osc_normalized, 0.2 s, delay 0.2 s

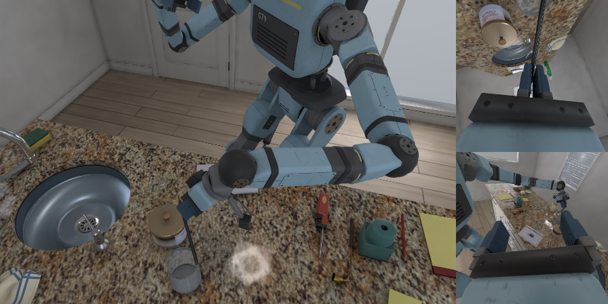R 447 -61 483, -15 99 -7, 91 17 38, 94. L 702 520 250, 56 -29 -77, 78 49 39, 7. Camera 820 933 834, -34 -64 -69, -88 47 0

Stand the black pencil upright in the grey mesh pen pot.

[0.000, 0.000, 0.000, 0.000, 0.000, 0.000, -1.00, 0.113, 0.053, 0.016, -0.262, 0.071, 0.147, 1.00]
